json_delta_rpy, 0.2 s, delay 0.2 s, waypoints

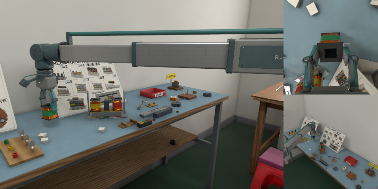R 928 479 96, 0 -1 -100, 95 32 0, 49. Base. Camera 43 772 384, 70 -66 -26, -68 -73 1

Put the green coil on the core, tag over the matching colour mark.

{"arm": {"position": {"x": -7.1, "y": -38.9, "z": 62.0}, "rotation": {"roll": 0.0, "pitch": 0.0, "yaw": 21.6}, "grip": 0.38}, "base": {"forward": -0.6, "left": 0.0, "turn_left": 0.0}}
